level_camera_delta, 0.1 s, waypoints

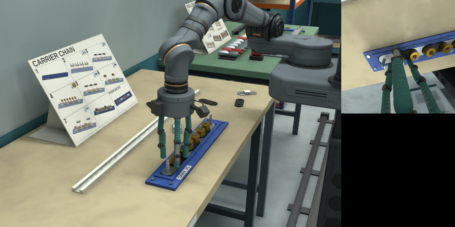R 13 582 1077, -1 100 0, -10 0 100, 59. Base. Camera 1471, 0 39 92, 100 0 0

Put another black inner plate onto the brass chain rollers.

R500500500501499500506 B500500500
